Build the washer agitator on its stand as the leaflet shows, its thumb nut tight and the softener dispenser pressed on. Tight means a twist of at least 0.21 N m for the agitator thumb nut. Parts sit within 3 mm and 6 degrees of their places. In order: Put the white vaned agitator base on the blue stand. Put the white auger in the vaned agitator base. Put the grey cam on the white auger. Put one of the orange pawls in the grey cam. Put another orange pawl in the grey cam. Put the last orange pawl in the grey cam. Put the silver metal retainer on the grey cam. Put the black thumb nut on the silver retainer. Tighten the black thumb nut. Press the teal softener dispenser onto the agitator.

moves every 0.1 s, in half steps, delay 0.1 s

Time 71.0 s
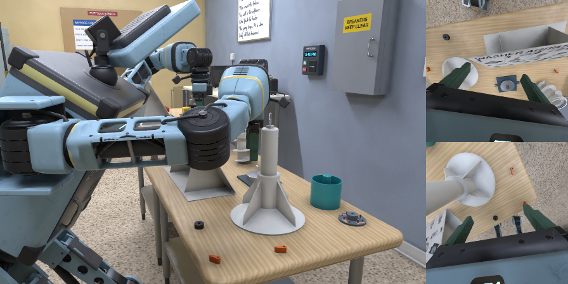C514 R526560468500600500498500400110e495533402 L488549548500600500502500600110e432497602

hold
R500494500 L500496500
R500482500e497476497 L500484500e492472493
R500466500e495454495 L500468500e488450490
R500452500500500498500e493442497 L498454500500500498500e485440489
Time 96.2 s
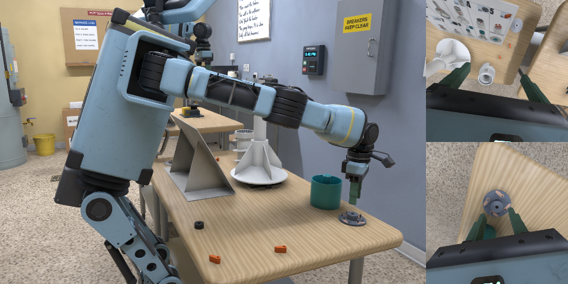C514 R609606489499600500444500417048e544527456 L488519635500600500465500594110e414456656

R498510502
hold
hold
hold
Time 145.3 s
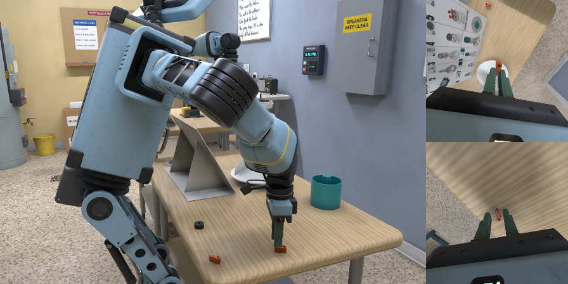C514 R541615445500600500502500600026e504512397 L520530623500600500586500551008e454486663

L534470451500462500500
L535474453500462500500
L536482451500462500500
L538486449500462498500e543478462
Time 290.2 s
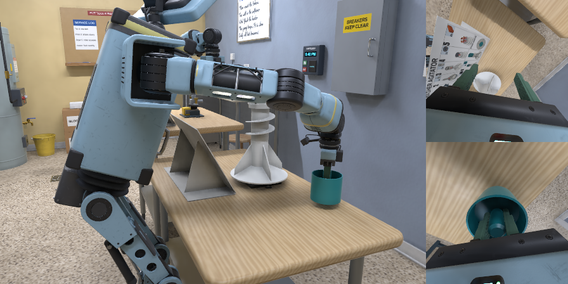C514 R598602520500600500537500593027e548517470 L499525644500600500578500562080e430492670

R500428502
R502420502
R502416502e500448490
R500418500
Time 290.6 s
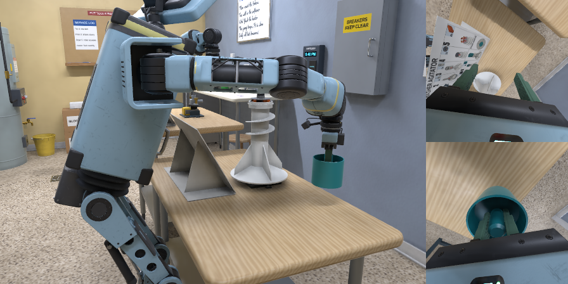C514 R598586521500600500536500593027e548509467 L499525644500600500578500562080e430492670

R500418502
R497418505
R495416507
R490418508
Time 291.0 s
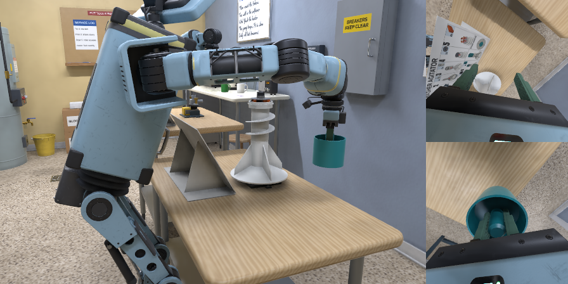C514 R598568521500600500537500593027e548499465 L499525644500600500578500562080e430491670

R488420511498498500500
R487418515
R483422518500496500500
R480422523500492500500
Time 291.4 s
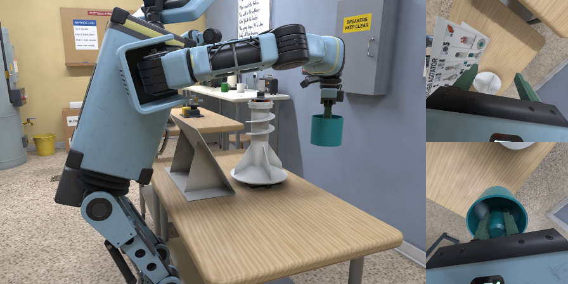C514 R595551524500600500535500594027e547490464 L499525644500600500578500562080e430491670

R475422526500492500500
R472422529500492500500
R466426530500492500500e489458515
R462434533500492500500
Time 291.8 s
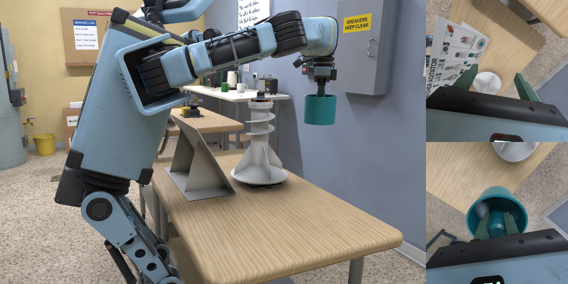C514 R590534530500600500530500596027e545482466 L499525644500600500578500562080e430491670

R459438538500492500500
R458440542500490502500
R457444546500490502500
R455450549500492500500
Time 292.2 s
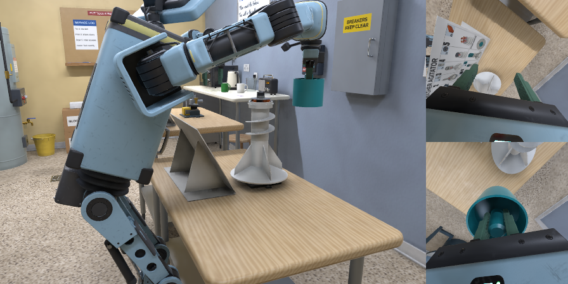C514 R581521538500600500523500597027e542475471 L499525644500600500578500562080e430491670

R453458555500494500500
R451466558
R452474560
R454480559
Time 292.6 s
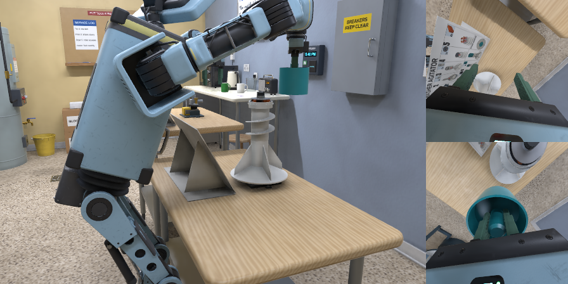C514 R570512550500600500520500598027e540470479 L499525644500600500578500562080e430491670

R456488559
R456494559
R455498555
R457500548e482490539
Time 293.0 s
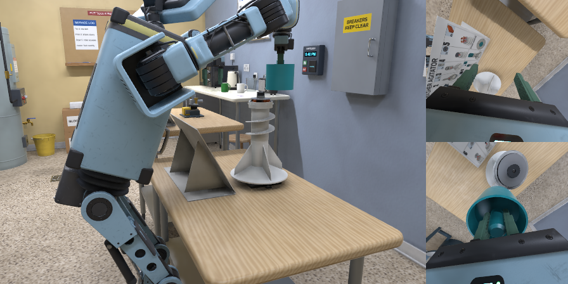C514 R560510563500600500520500598027e537468490 L499525644500600500578500562080e430491670

R461500546
R464498543
R466496542
R470502539
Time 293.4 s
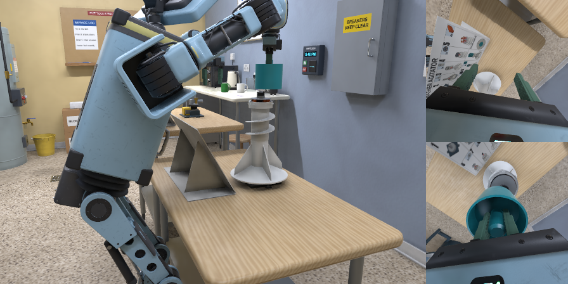C514 R552510573500600500520500598027e533466498 L499524644500600500578500562080e430492670

R475508534
R480514529
R487524517
R495530505
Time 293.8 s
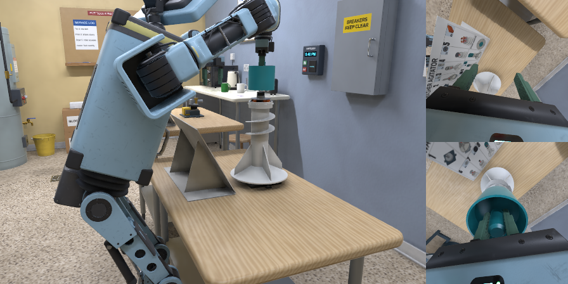C514 R547512580500600500520500598027e531467505 L499525644500600500578500562080e430492670

R500530498
R502526498
R500522498
R500520500
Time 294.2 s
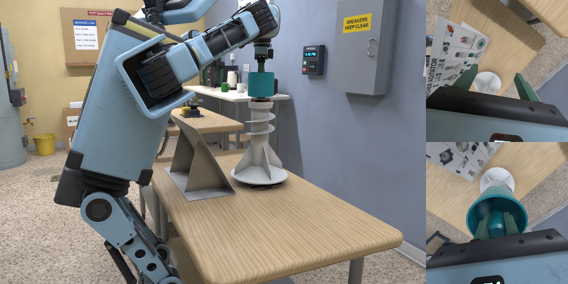C514 R547518580500600500520500598027e532469504 L499525644500600500578500562080e430492670

R500516500
R500512500
R500508500
hold
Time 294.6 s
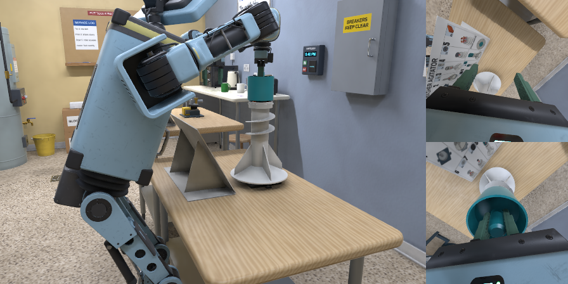C514 R547522580500600500520500598027e533471504 L499525644500600500578500562080e430492670

R500502500
hold
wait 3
R500500500
R500502500
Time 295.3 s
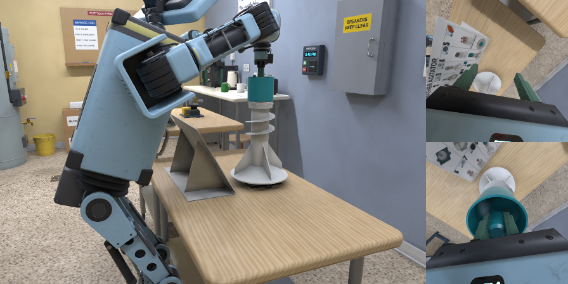C514 R547522580500600500520500598027e533471504 L499525644500600500578500562080e430492670

R502504500
R502504500
R500504500
R500504500
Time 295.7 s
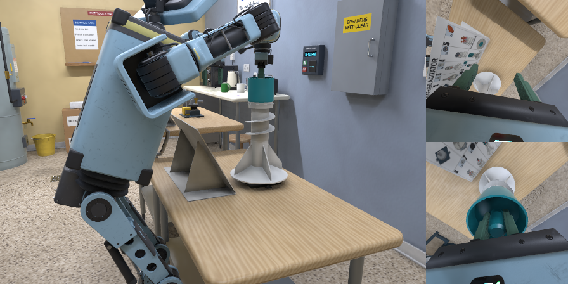C514 R547523580500600500520500598027e533472504 L499525644500600500578500562080e430492670

R500504500
hold
hold
R500500498
hold
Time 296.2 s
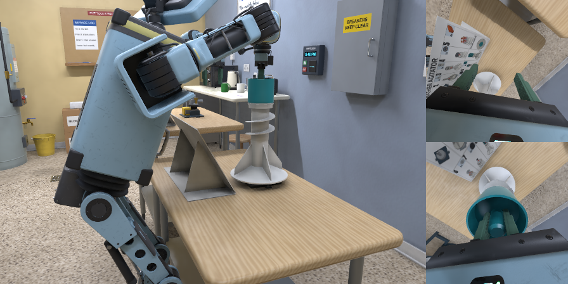C514 R547524580500600500520500598027e534472504 L499525644500600500578500562080e430492670

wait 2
R500500500
R500502500
R500504500
R500504500
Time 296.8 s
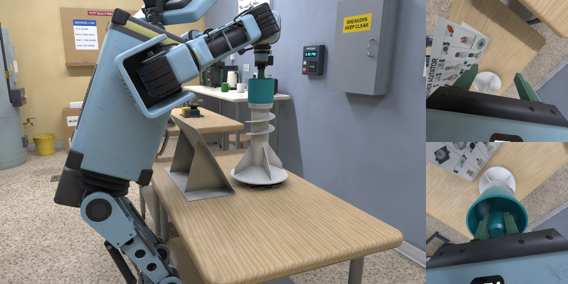C514 R547524580500600500520500598027e534472504 L499525644500600500578500562080e430492670

R500504500
R500504500
R500506500
hold
hold
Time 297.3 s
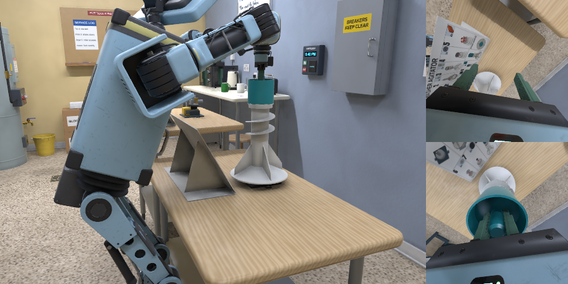C514 R547525580500600500520500598027e534472504 L499525644500600500578500562080e430492670

hold
R500506500
hold
R500510500
R500512502
R500514502
R500518500
hold
R500520502
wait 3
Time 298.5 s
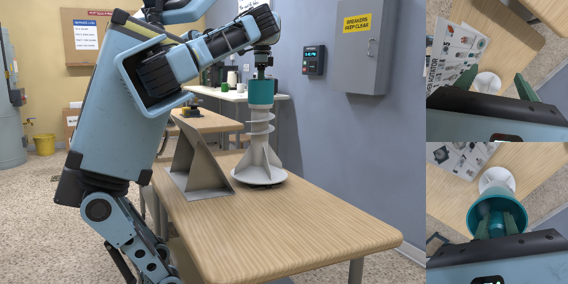C514 R547525580500600500520500598027e534473504 L499525644500600500578500562080e430492670

R500518502
R498516502
R498512502
R500508502
R500502500
R498498500
R498496500
R500494500
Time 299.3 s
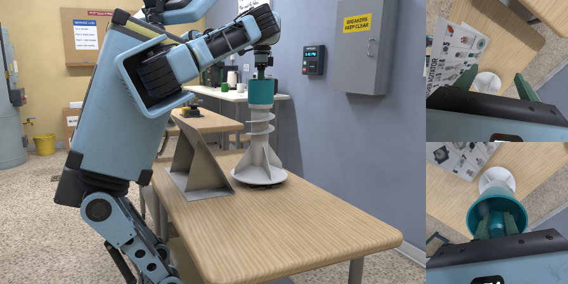C514 R547525580500600500520500598027e534473504 L499525644500600500578500562080e430492670

R500494500
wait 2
R500498500
R500500500
R498502500
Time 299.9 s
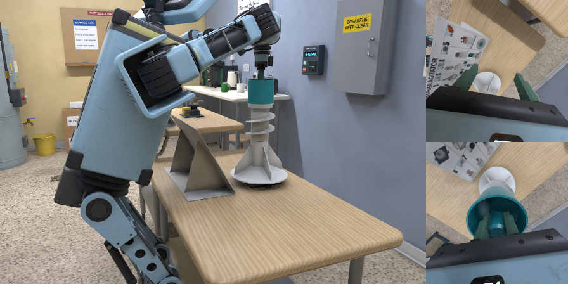C514 R547525580500600500520500598027e534472504 L499524644500600500578500562080e430492670

R498504500500500500514
R500502500500500500513
hold
hold
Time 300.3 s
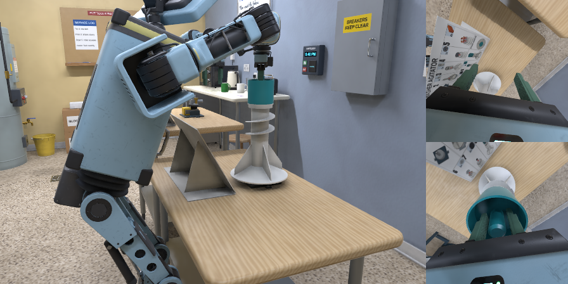C514 R547525580500600500520500598040e534472504 L499525644500600500578500562080e430492670

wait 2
R500494500
R500486500
R498476500
R498466500
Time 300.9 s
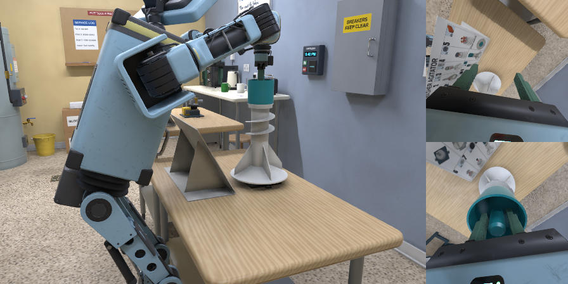C514 R547524580500600500520500598040e534472504 L499525644500600500578500562080e430492670

R500450500
R502438500500500500506
R500424498
R500422490500500500509
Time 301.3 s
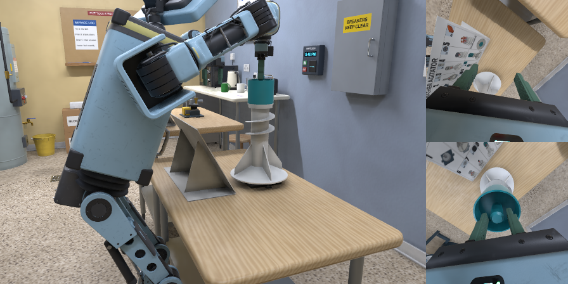C514 R547513580500600500520500598044e531468505 L499525644500600500578500562080e430492670

R500444463
R502472434500500500505
R506490415
R505498411500500500505e522484407
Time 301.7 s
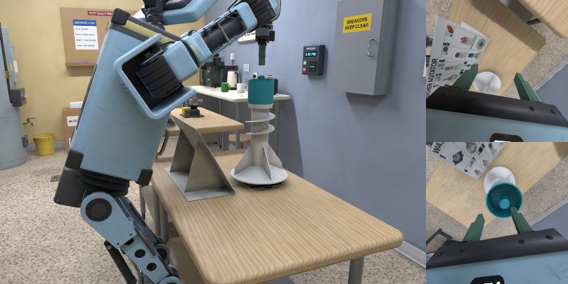C514 R547501572500600500520500598058e531462498 L499525645500600500578500562080e430492670

R502500409
R501498410498500500505
R501504410498500502500
R501500412500500502505
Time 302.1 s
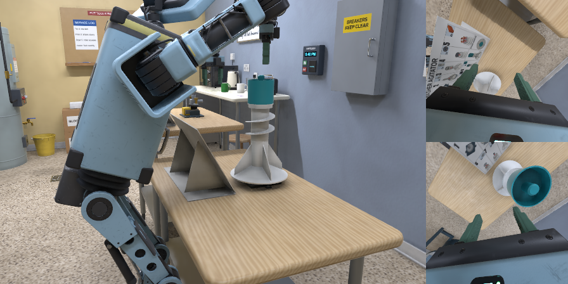C514 R547501552500600500520500598068e535460478 L499525644500600500578500562080e430491670

R501500412
R502502416498500500504
R502502424
R502500434e489506439
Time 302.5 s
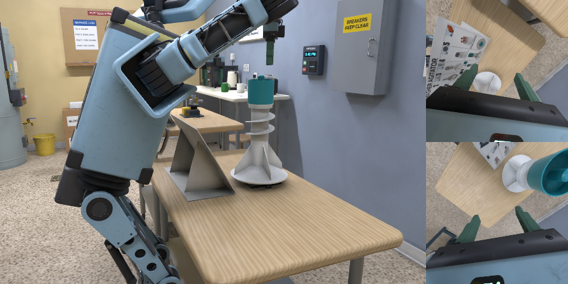C514 R548501533500600501520499598077e535462459 L499525644500600500578500562080e430491670

R500500445
R499502457500500500503
R500500471
R502502481
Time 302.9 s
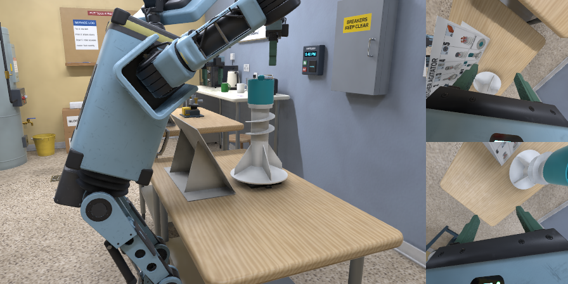C514 R548501521500600500520499598080e533464447 L499524644500600500578500562080e430492670

hold
hold
hold
hold
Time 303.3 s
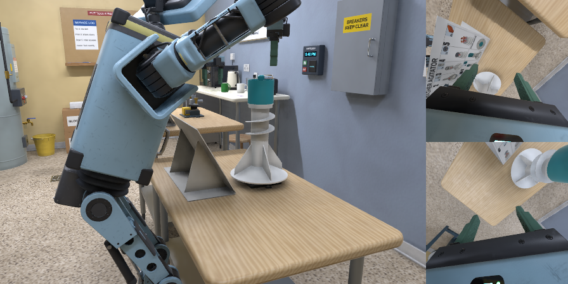C514 R548502519500600500520500598080e533464445 L499525644500600500578500562080e430492670

hold
hold
hold
hold
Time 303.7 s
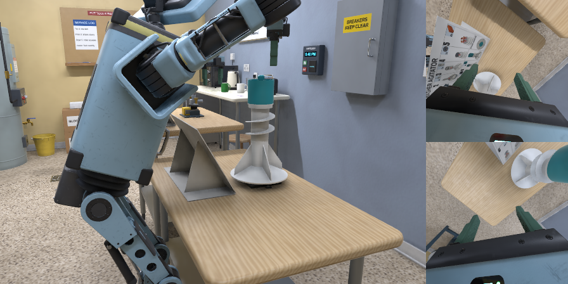C514 R548502519500600500520500598080e533464445 L499525644500600500578500562080e430492670

hold
hold
hold
hold
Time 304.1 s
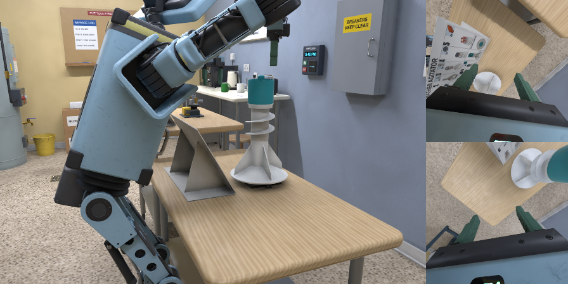C514 R548502519500600500520500598080e533464445 L499525644500600500578500562080e430492670

done
